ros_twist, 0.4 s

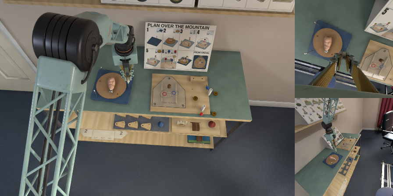R 894 -149 965, 0 0 -100, 18 -98 0, 16. Base. Camera 219 -289 2021, 46 2 -89, 6 -100 1

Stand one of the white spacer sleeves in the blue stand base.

twist: {linear: {x: 0.000, y: 0.004, z: -0.011}, angular: {x: 0.00, y: 0.00, z: 0.00}}
gripper: {position: 0.009}
cmd_vel: {linear: {x: 0.000, y: 0.000}, angular: {z: 0.000}}
